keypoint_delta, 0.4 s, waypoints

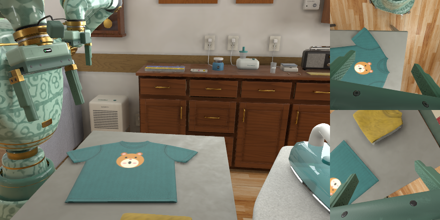R -215 179 565, 26 96 -14, -46 -1 -89, 110. L -310 183 1073, 0 100 0, 33 0 94, 110. Base. Camera 487, 0 31 95, 100 0 0

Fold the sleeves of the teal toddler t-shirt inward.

R501501499500500500500500500 L501500499500501501500501501 B538420537
